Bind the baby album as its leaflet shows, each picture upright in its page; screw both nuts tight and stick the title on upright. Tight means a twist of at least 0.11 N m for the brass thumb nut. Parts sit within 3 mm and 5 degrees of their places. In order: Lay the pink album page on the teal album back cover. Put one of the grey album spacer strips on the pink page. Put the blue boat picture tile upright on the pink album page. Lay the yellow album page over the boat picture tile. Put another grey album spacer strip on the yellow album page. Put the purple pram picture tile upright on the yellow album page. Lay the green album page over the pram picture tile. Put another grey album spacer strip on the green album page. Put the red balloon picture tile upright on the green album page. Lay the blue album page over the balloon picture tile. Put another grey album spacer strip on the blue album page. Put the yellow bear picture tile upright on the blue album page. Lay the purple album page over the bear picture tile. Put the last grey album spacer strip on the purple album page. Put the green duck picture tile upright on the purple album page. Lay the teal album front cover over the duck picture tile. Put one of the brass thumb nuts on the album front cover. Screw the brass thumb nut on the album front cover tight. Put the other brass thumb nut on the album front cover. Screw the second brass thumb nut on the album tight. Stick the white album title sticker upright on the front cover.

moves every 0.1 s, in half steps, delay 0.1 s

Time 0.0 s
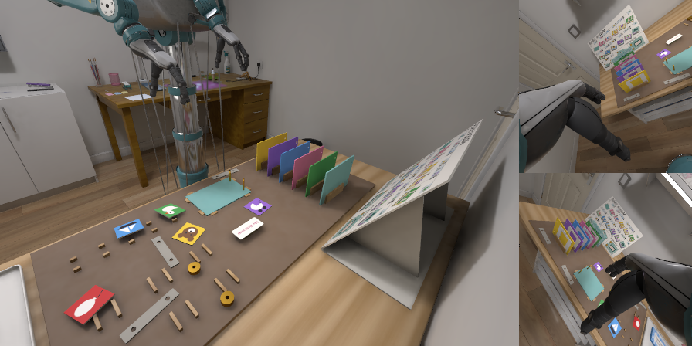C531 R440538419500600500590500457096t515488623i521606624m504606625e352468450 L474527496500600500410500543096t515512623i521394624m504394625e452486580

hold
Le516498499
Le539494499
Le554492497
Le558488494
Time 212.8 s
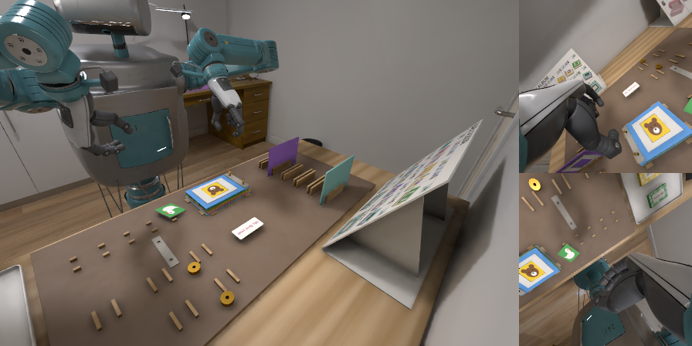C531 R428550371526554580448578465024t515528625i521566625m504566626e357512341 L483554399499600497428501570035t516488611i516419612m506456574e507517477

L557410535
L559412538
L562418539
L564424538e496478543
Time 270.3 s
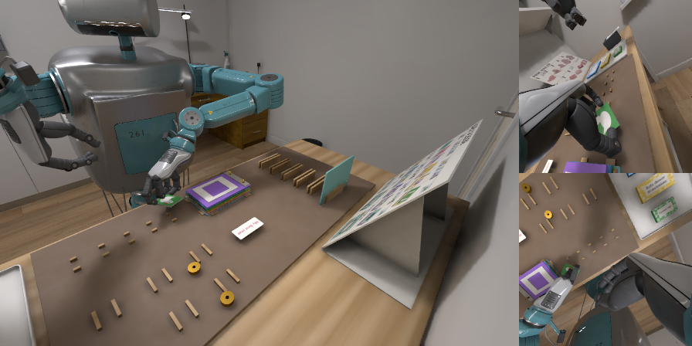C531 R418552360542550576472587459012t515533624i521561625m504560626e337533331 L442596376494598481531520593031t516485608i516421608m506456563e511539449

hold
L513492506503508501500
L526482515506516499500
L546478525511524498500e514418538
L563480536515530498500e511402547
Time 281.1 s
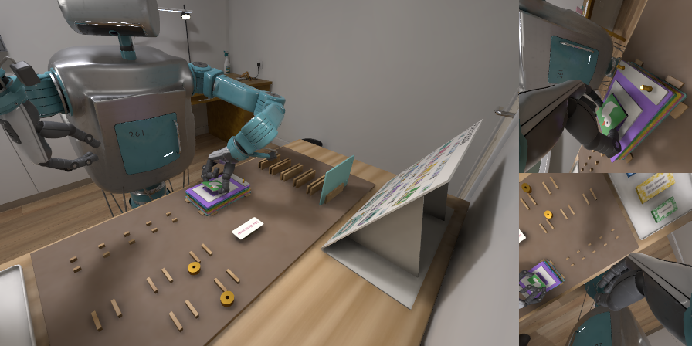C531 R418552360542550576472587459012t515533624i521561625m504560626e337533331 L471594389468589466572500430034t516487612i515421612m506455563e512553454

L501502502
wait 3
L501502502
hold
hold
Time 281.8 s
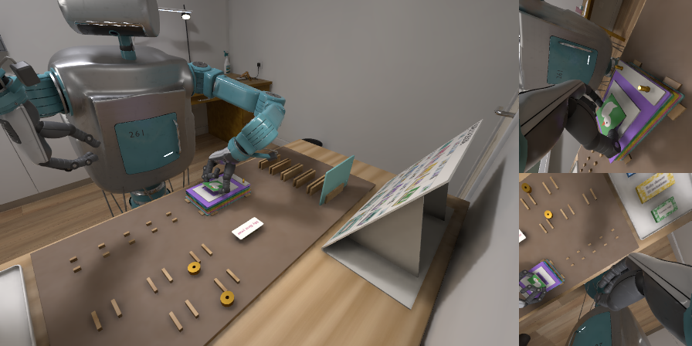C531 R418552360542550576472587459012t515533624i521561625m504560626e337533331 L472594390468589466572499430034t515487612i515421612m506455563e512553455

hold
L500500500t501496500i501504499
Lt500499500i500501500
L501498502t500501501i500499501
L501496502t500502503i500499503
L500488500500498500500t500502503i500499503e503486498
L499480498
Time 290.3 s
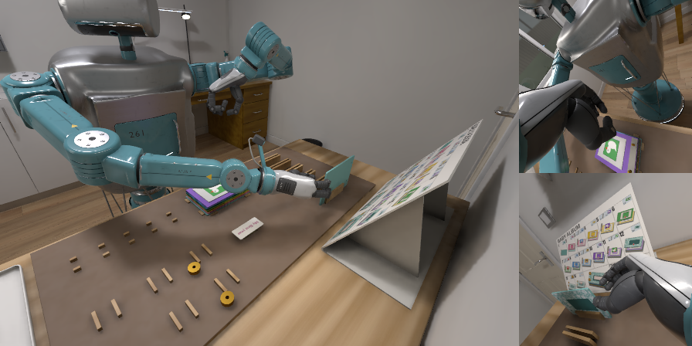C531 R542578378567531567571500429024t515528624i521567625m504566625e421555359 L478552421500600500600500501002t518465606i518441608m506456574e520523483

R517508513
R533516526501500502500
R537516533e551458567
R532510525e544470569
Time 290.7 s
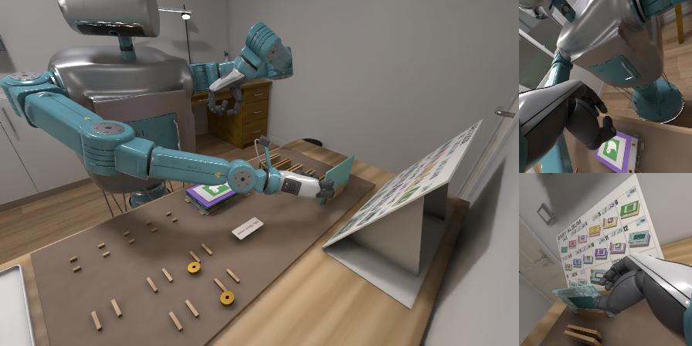C531 R546580382567531568571501429024t515528624i521567625m504566625e425552364 L478552421500600500600500501002t518465606i518441608m506456574e520523483

R518502514e524488546
Re509496518
hold
hold
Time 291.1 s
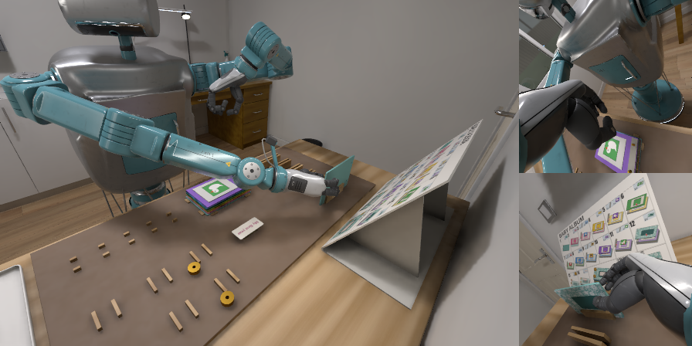C531 R549581384567531568571501430024t515528624i521567625m504566625e431548374 L478552421500600500600500501002t518465606i518441608m506456574e520523483

Rt500503500i500498500m500497500
Rt500505500i500496500m500495500
Rm500495500
Rt500504500i500496500m500495500
Rt500504500i500496500m500495500
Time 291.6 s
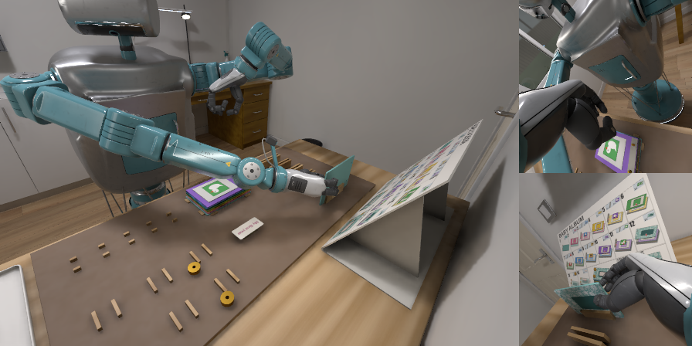C531 R549581384567531568571501429016t515531624i521564625m504562625e431548374 L478552421500600500600500501002t518465606i518441608m506456574e520523483

R500500500499500498500i500496500m500495500
Rt500504500i500496500m500494500
Rt500504500i500496500m500494500
Rt500504500i500496500m500494500
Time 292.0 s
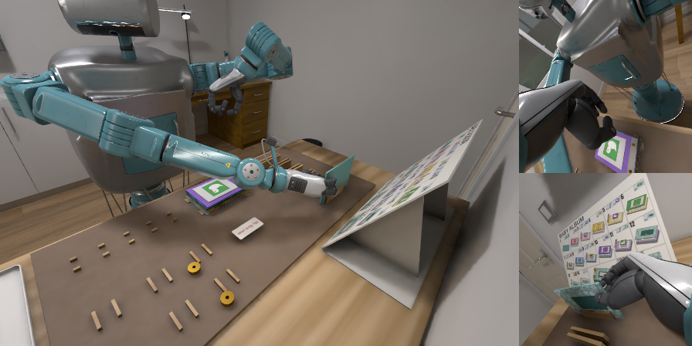C531 R549581384567531567571500429007t515535624i521559625m504556626e431549374 L478552421500600500600500501002t518465606i518441608m506456574e520523483

Rt500504500i500495500
Rt500499500i500495500m501499499
Ri500495500
R500496500t501506498i500498499m501496498
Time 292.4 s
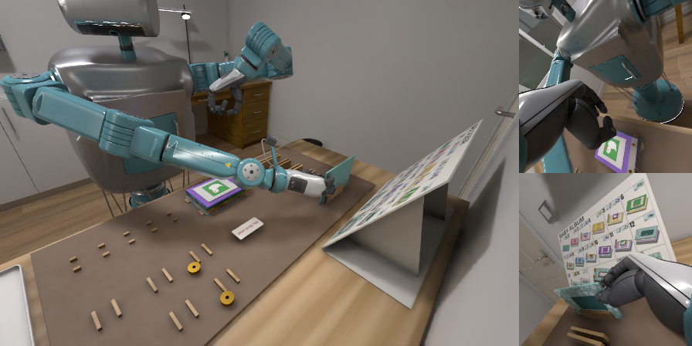C531 R549581384567531567571500429002t515537625i521554625m504553626e431549374 L478552421500600500600500501002t518465606i518441608m506456574e520523483

R500474500t502517495i500494497m500493498
R498452497t503525490i499490494m500491496
R484446486501500502500t503525490i499487494m500490496
R470448471m501490495
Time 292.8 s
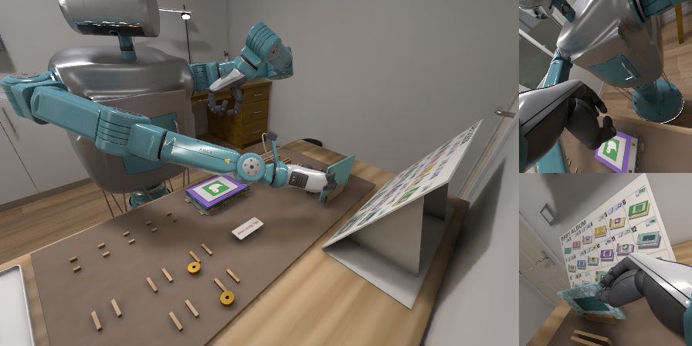C531 R549576384567531567571500429000t515539624i521553625m504552626e430546371 L478552421500600500600500501002t518465606i518441608m506456574e520523483

R455450462504500502500
R435458460510500508500t502523490e433498412
R422472466518500517500
R423492480524500523500
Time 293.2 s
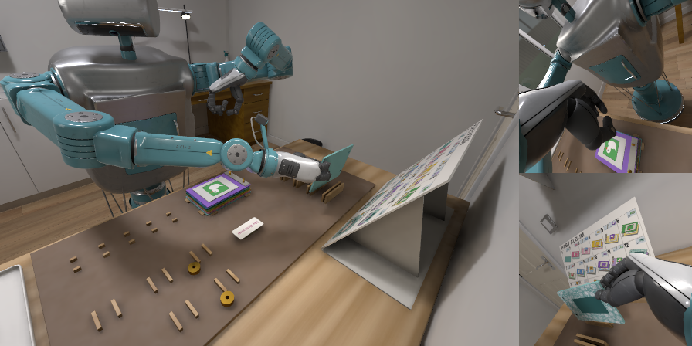C531 R540566377567531568570505429000t516539624i521553625m504551626e419545354 L478552421500600500600500501002t518465606i518441608m506456574e520523483

R432508493528500525500
R436516500529500527500
R439518500530500529500
R440518502530500529500
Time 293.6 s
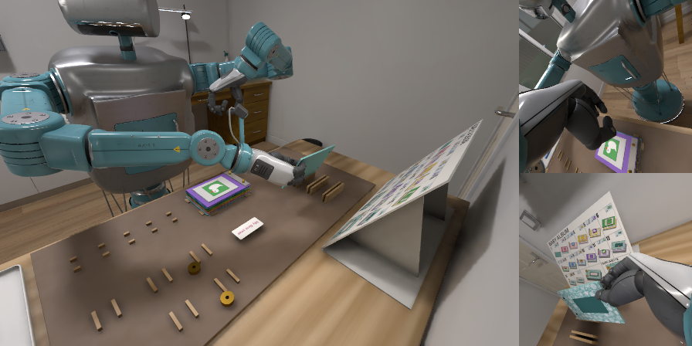C531 R525565373562530573566530431000t516539624i521553625m504551626e408541343 L478552421500600500600500501002t518465606i518441608m506456574e520523483

R440518502529500527500
R440518502527500528500
R440520502528502530500e464496480
R440520502530502529500e462498481
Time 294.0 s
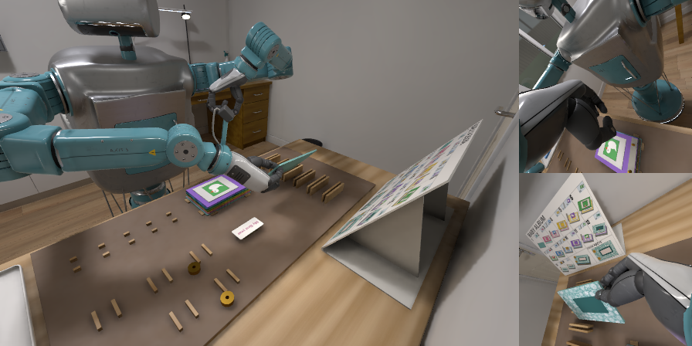C531 R512569374557526578557556439000t516539624i521553625m504551626e399540337 L478552421500600500600500501002t518465606i518441608m506456574e520523483

R439518500529500527500
R441518499529500527500
R441518499529502527500
R442516501527502528500
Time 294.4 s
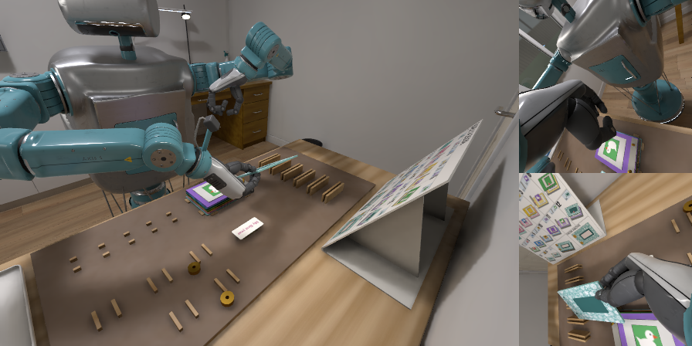C531 R499572374553521582542577453000t516539624i521553625m504551626e391541333 L478552421500600500600500501002t518465606i518441608m506456574e520523483

R442518501527500528500
R442518501529500527500
R440516502529500527500
R439516500529500527500
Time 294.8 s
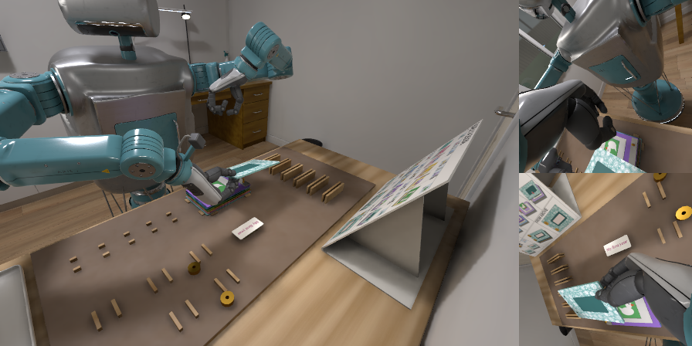C531 R488575374551516584527590467000t516539624i521553625m504551626e383543330 L478552421500600500600500501002t518465606i518441608m506456574e520523483

R441516499529500527500
R441518499528502525500e465506493
R449524501524502523500e469508496
R465536501515500517500
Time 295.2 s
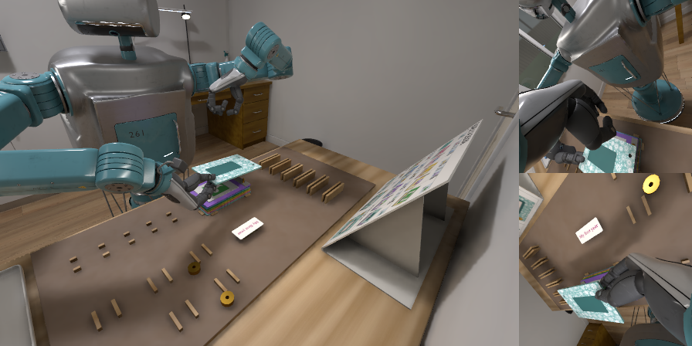C531 R473579374550507586505599489000t516539624i521553625m504551626e375546329 L478552421500600500600500501002t518465606i518441608m506456574e520523483

R481540500508498509500
R493524500
hold
R500500500500500500500
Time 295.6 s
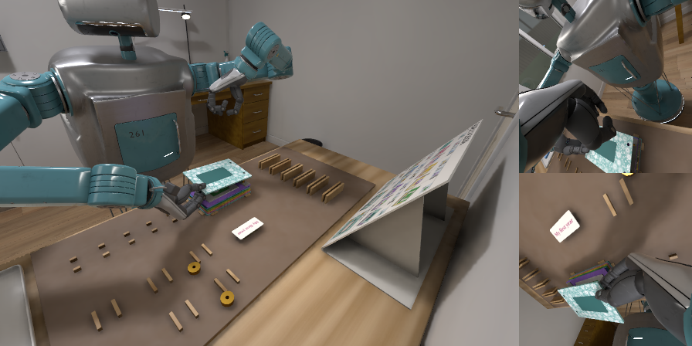C531 R468585374550504587497600497000t516539624i521553625m504551626e372549329 L478552421500600500600500501002t518465606i518441608m506456574e520523483

hold
R500502500497500499500
R501502502492498495500
R501504502487498491500
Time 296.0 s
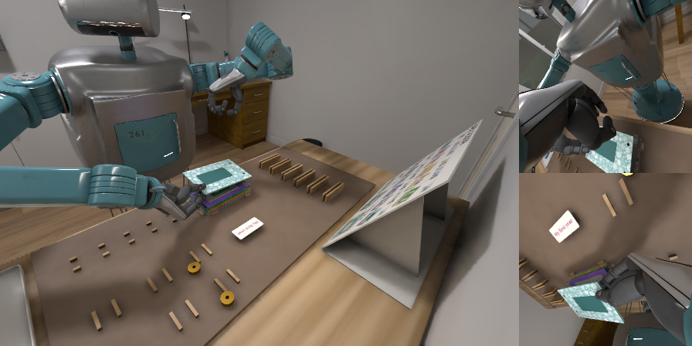C531 R468585374550504587497600497000t516539624i521553625m504551626e372549329 L478552421500600500600500501002t518465606i518441608m506456574e520523483

R500506500486498492500
R500508500489498493500
hold
hold
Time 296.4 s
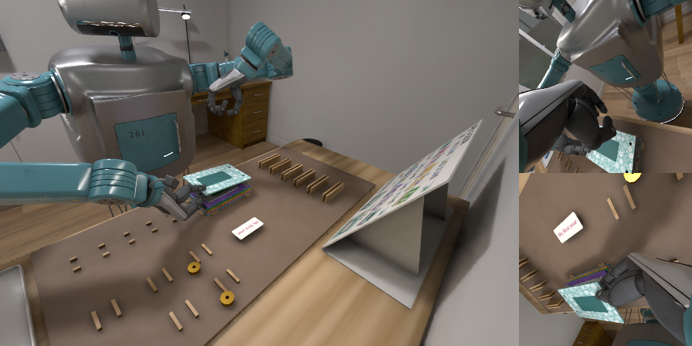C531 R468586374549509587502599488000t516539624i521553625m504551626e371548329 L478552421500600500600500501002t518465606i518441608m506456574e520523483

hold
R499502498500502500500
R499504498498502501500
hold
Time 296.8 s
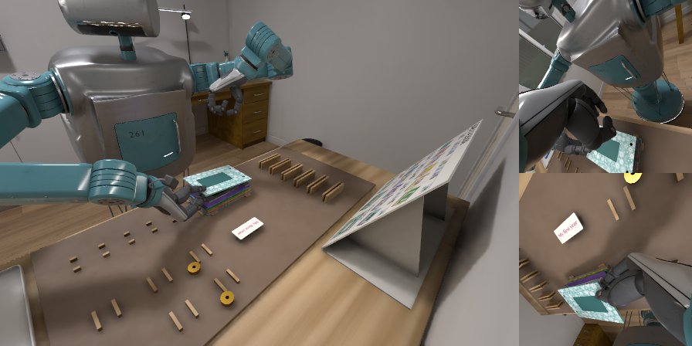C531 R468587374549510587503599486000t516539624i521553625m504551626e371549329 L478552421500600500600500501002t518465606i518441608m506456574e520523483

R503500501498500501500
hold
R501500502499500503500
R498500504
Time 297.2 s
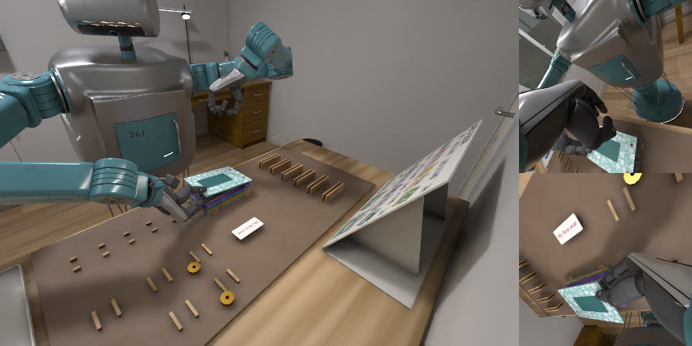C531 R468588374549512586502599485000t516539624i521553625m504551626e371548329 L478552421500600500600500501002t518465606i518441608m506456574e520523483

R497500502498500501500
R496500498498500501500
R500500496498500501500t500523490m500492496
R502500496498500501500
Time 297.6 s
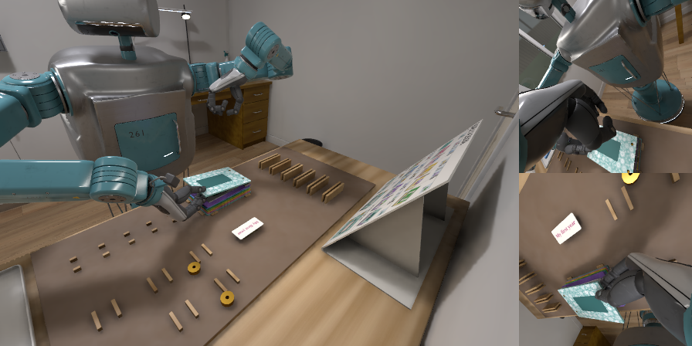C531 R467588374549513586501599484000t516539624i521553625m504551626e371548328 L478552421500600500600500501002t518465606i518441608m506456574e520523483

R503500498498500504500
R503496501496500505500
R502494503494500506500
R499494503
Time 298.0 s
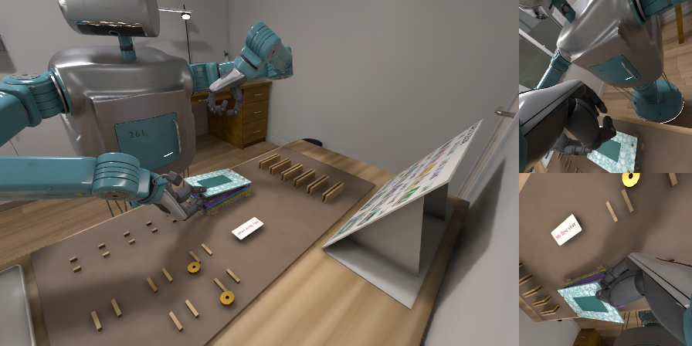C531 R468588374549516586499598482000t515539624i521553625m503551626e373546328 L478552421500600500600500501002t518465606i518441608m506456574e520523483

R499498503497500502500
hold
R500500500500500500500
hold
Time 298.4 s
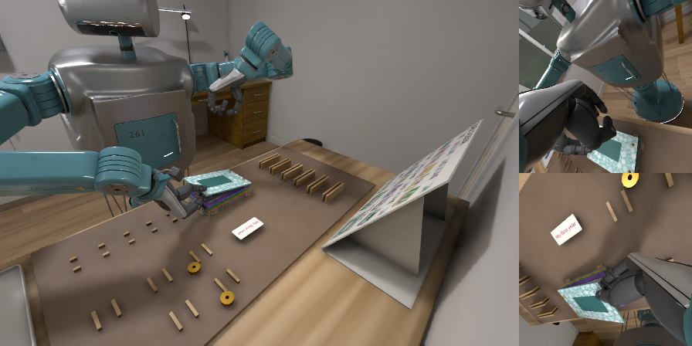C531 R468587374548519585497598480000t515539624i521553625m503551626e374545328 L478552421500600500600500501002t518465606i518441608m506456574e520523483

hold
Rt500515494i499491496m501495497
Rt500504499i500498499m500499499
Rt500499500i500501500m500501500
Rt500499500i500501500m500501500
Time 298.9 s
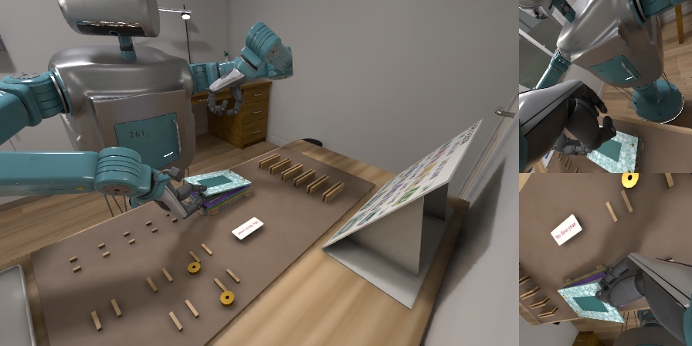C531 R468587374548519585497598480000t515538624i521554625m503552626e374545328 L478552421500600500600500501002t518465606i518441608m506456574e520523483

Rt500498500i500502500m500502500
Rt500498500i500502500m500502500
Rt500495500i500506500m500508500
Rt500496500
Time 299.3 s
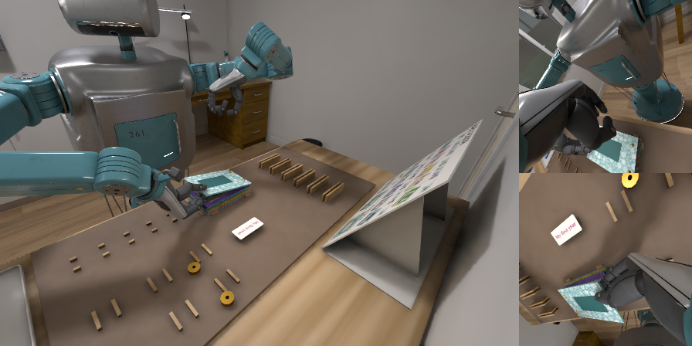C531 R468587374548519585497598480005t515536625i521557625m503555626e374545328 L478552421500600500600500501002t518465606i518441608m506456574e520523483

Rt500498500m501505499
hold
R500500500498500501500
R500500500493500507500
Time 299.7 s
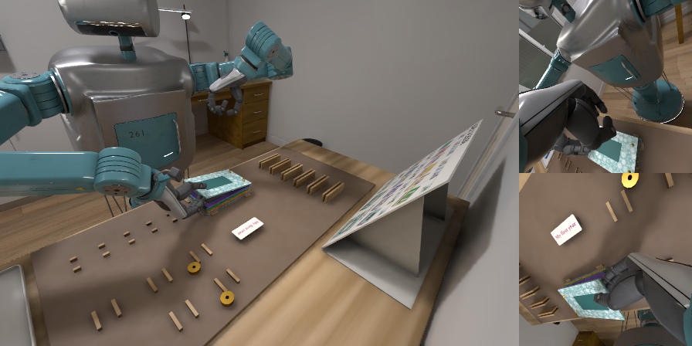C531 R468587374548519585497598480013t515533625i521562625m504561625e374545328 L478552421500600500600500501002t518465606i518441608m506456574e520523483

R499500503487500513500
R499500503481500519500
R501500502479500523500e536456505
R501502502477500524500
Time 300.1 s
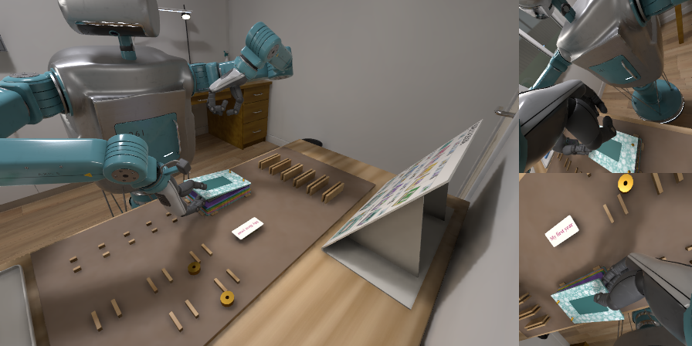C531 R468588375545533583486594469013t515533625i521562625m504561625e377541329 L478552421500600500600500501002t518465606i518441608m506456574e520523483

R500502500475500525500
R497500499477500524500
R492500495483500518500i500499500
R484500489490500511500
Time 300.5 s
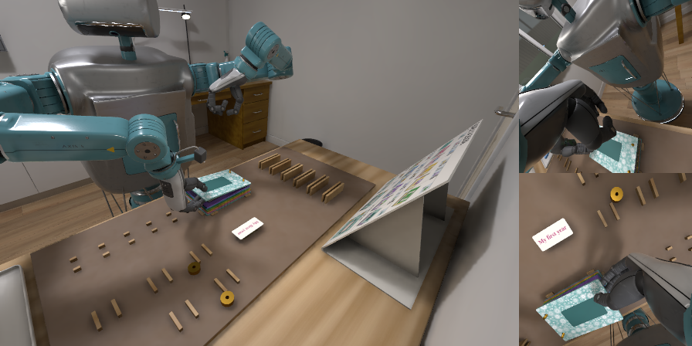C531 R467589374538554575471584455013t515533625i521561625m504561625e386532331 L478552421500600500600500501002t518465606i518441608m506456574e520523483

R478488483
R478460481498500501500
R483438485
R488438489
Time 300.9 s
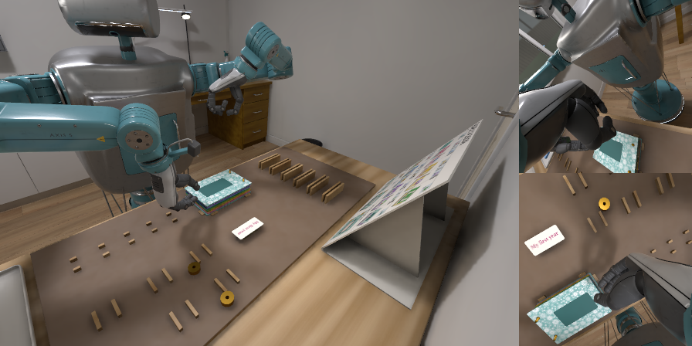C531 R463583370537557573469582452012t515533625i521561625m504561625e384529331 L478552421500600500600500501002t518465606i518441608m506456574e520523483

R490454492
R494476494
hold
hold
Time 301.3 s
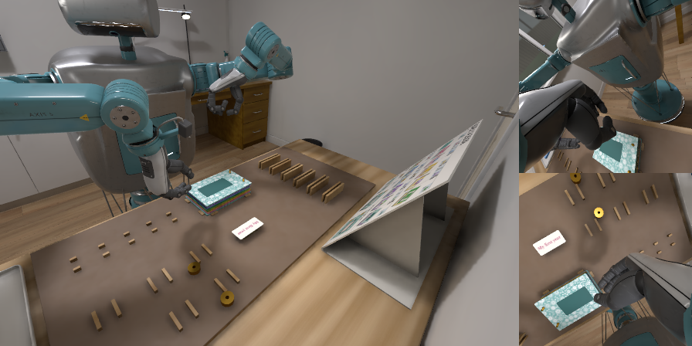C531 R461575369537557573469582452012t515533625i521561625m504561625e381525331 L478552421500600500600500501002t518465606i518441608m506456574e520523483

hold
B500506500
B500520500
R504500502 B500534500
B500540500
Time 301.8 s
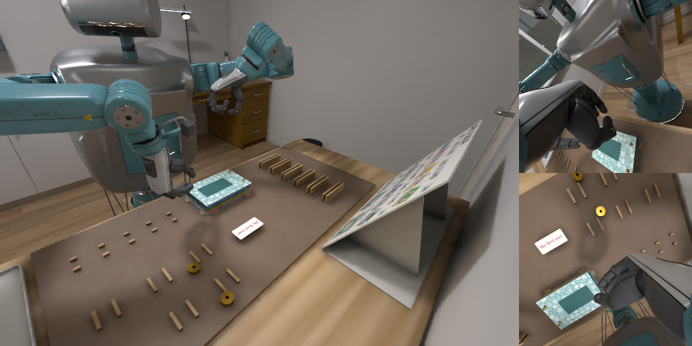C531 R463575371537557574469582452012t515533625i521561625m504561625e383525333 L480552423500600500600500501002t518465606i518441608m506456574e523523485

B500536500
B500523500
hold
hold
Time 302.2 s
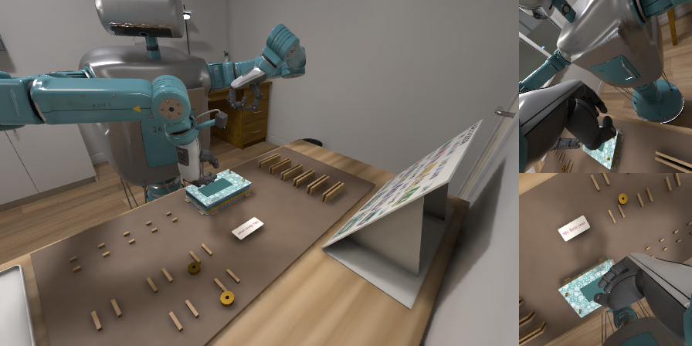C531 R475575383536558573468582452012t515533625i521561625m504561625e394525344 L492552435500600500600500502002t518465606i518441608m506456574e534523496

hold
hold
hold
hold
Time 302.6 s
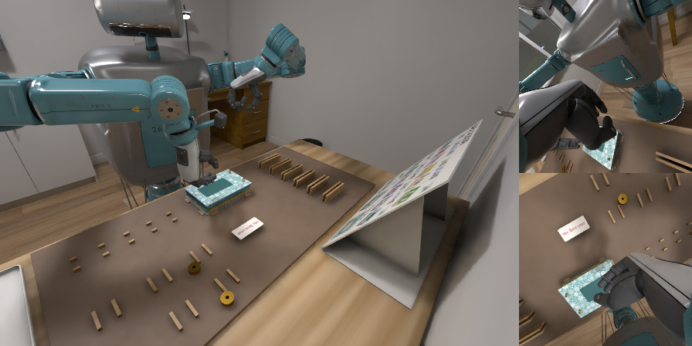C531 R474575382537557573469582452012t515533625i521561625m504561625e394525344 L491552434500600500600500501002t518465606i518441608m506456574e533523496

hold
hold
hold
Rt500496501i500505502m500502501
Rt499483502i501519503m500512502
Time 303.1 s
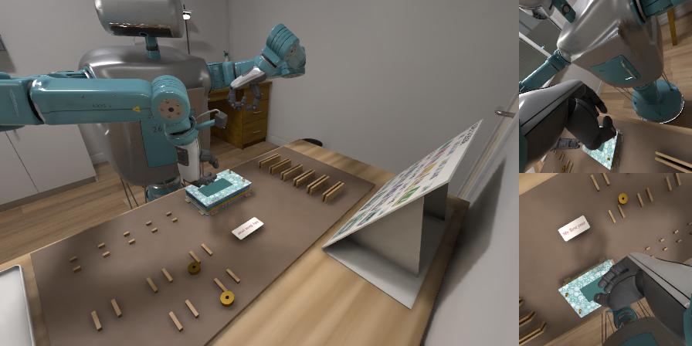C531 R474575382537557573469582452013t515533625i521561625m504561625e394525344 L491552434500600500600500501002t518465606i518441608m506456574e533523496

Rt500468502i502531502m501523504
Rt500464499i502538497m502534501
Rt501469496i502528496m502534498
Rt500482496m501524496
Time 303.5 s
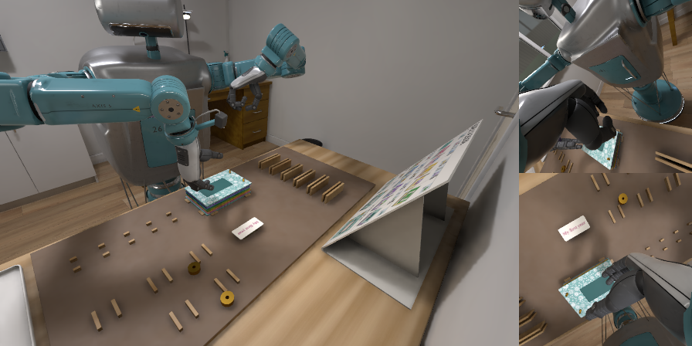C531 R474575382536557573469582452076t515501626i523596627m505588628e394525344 L491552434500600500600500501002t518465606i518441608m506456574e533523496

hold
hold
R502500496496492498500t500505501i500498501m500498500 L511504498500492500500
R504500491491482494500t500511501i500493501m500491500 L526508496500482500500
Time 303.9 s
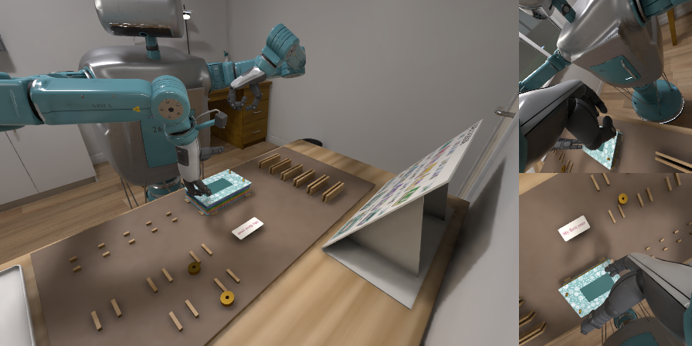C531 R474575382536557573469582451096t515488623i524605624m506606625e394525344 L491552434500600500600500502002t518465606i518441608m506456574e533523496

R507500484487476491500t500512501i500489501m500487500 L550516490500474500500
R508500476486470490500t500512500i500488500m500488500 L573524485500468500500
R510502468485468488500t500511500i500489500m500487500 L587530481500466500500
R511502465484468489500t500512500i500489500m500488500 L593530479500466500500e502514522
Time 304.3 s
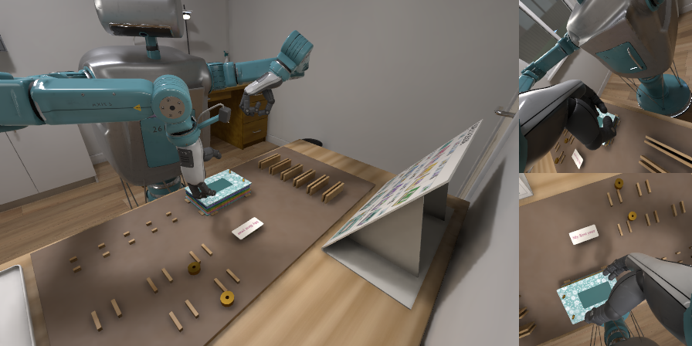C531 R475576378526562574485578440075t515502624i524593626m506593625e395525344 L503556432500600500597500523002t518465606i518441608m506456574e534526500

R510502463484468489500t500514500i500488500m500488500 L593530479499466498500e501506516
R511502460484468489500t500512500i500489500m500488500 L594530481499466498500
R511504458484468489500t500510500i500489500m500489500 L594532481499466498500
R513504457484468489500t500502500i500499500m500498500 L593532479499464498500
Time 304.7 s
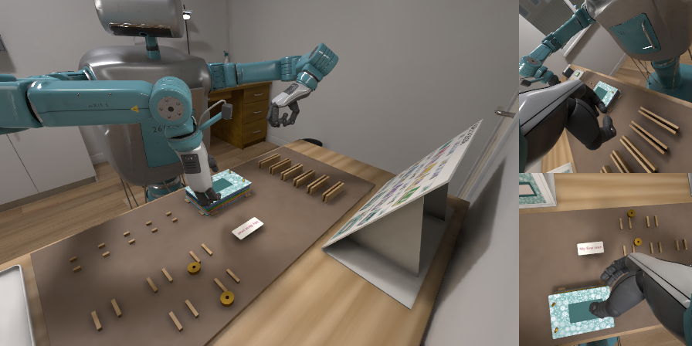C531 R477576369513569571508571430046t515517625i524579626m506578625e396526344 L524563428499600500589500546002t518465606i518441608m506456574e534528503

R513504457484468489500t501511498i500494499m500495499 L587528481500464500500
R513504457484468489500t500501500i500497500m500498500 L575524484500468500500
R513504457485468488500t500506499i500495499m500496499 L554518488501474497500
R512504455485466488500t501513497i499491498m500492498e503502501 L532510491501480497500
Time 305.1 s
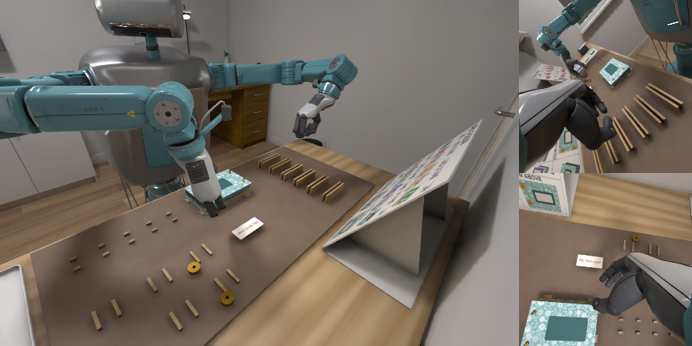C531 R480578360503576564531561427034t516524624i524573625m506572625e397527344 L541569424499600500574501567002t518465606i518441608m506456574e535531502

R511504453484466489500t500498500i500499500m500500501 L514504496
R512504455484468489500i500502501 L504502500499496498500
R513506457484468489500
R512506455484468489500
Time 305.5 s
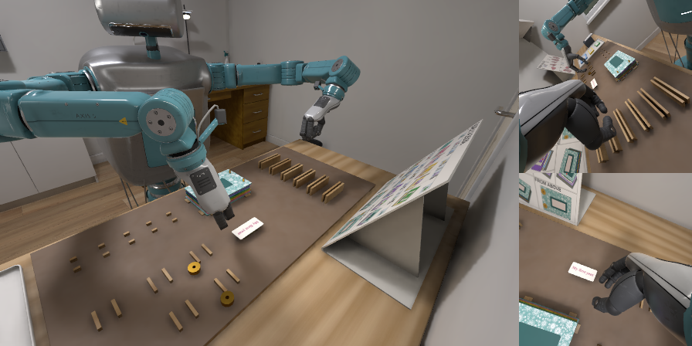C531 R482579351495582556551551430029t516526623i523570625m506570625e398528344 L544570423500600500570500572002t518465606i518441608m506456574e535532502

R512506455484468489500
R512508455485468488500
R510508456485468488500
R510506456483468487500
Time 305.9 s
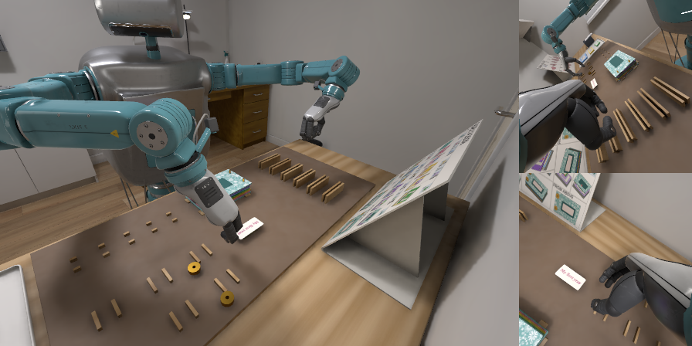C531 R485580339490590543573536442035t515522624i524572626m506572626e399531345 L544570424500600500570500572002t518465606i518441608m506456574e535532502

R510508456483468487500
R511508458484468489500
R509510459484468489500
R508510460484466489500
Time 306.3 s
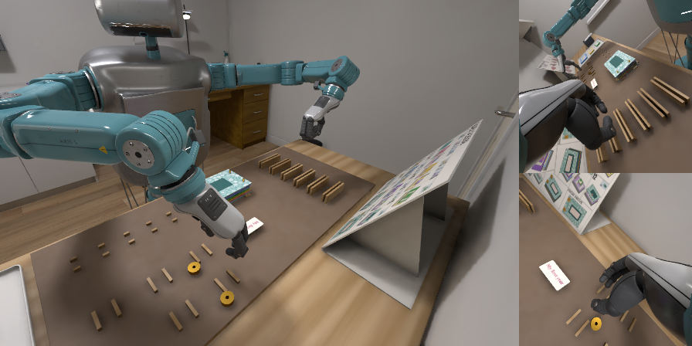C531 R487582329489595530587523457035t515522624i524572626m506572626e401534345 L544570424500600500570500572002t518465606i518441608m506456574e535532502

R508510460484466489500
R509512461484468489500
R508514464485468488500
R508514467485468488500
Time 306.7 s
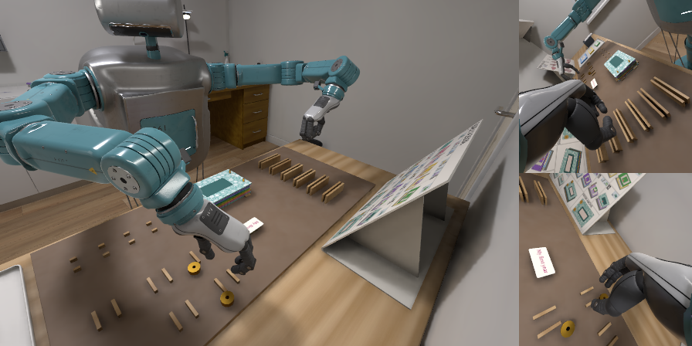C531 R489585320492598516597512478035t515522624i524572626m506572626e404537346 L544570424500600500570500572002t518465606i518441608m506456574e535532502

R505516471484468489500
R504518476484468489500
R503516482485474491500
R504514491490480495500
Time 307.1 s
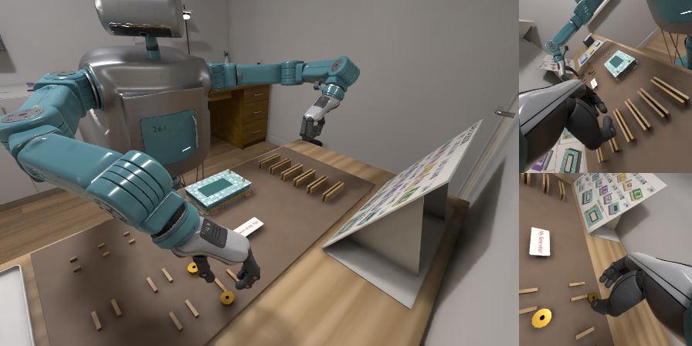C531 R490588314498600504600502501035t515522624i524572626m506572626e407541348 L544570424500600500570500572002t518465606i518441608m506456574e535532502

R501508497495490496500
R500502500499496498500
hold
hold
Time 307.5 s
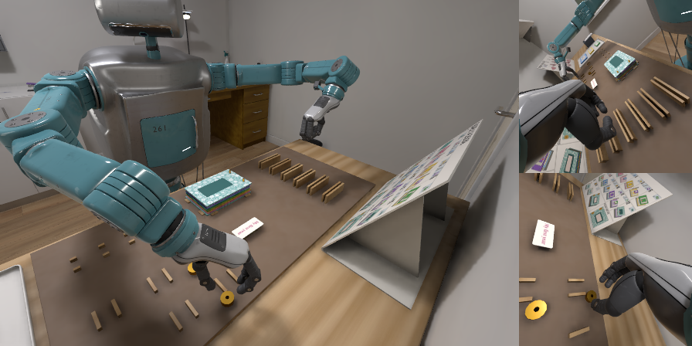C531 R490590313500600500600500508035t515522624i524572626m506572626e408543348 L544570424500600500570500572002t518465606i518441608m506456574e535532502

R500516500 L500500500
R501532497e502508503
R501536497
R502530499
